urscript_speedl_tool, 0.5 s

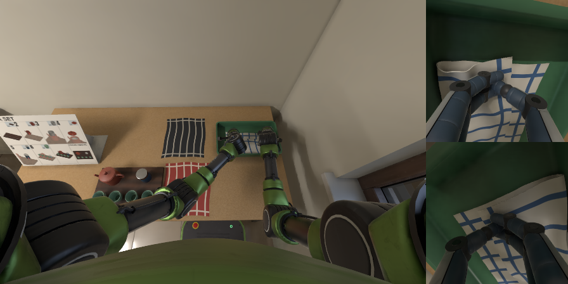R 291 873 485, 7 98 20, -33 21 -92, 0, tips 0 1 141, 12 -1 144, -12 0 144. L 108 872 471, 0 98 21, -1 -21 98, 0, tips 0 -2 141, 12 1 144, -12 0 144. Base. Camera 1655, 0 88 48, 100 0 0

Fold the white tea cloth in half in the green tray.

speedl(in_tool([-0.006, -0.037, -0.027, -0.31, -0.01, -0.07]), a=5) # right
rq_move(226) # right
set_thumb([0.000, -0.066, 0.031]) # right
set_index([0.000, 0.059, 0.022]) # right
set_middle([0.000, 0.056, 0.021]) # right
speedl(in_tool([0.000, 0.048, -0.024, 0.30, 0.01, 0.00]), a=5) # left
rq_move(225) # left
set_thumb([0.000, 0.069, 0.030]) # left
set_index([0.000, -0.058, 0.021]) # left
set_middle([0.000, -0.059, 0.021]) # left
set_base([0.000, 0.000, 0.000])
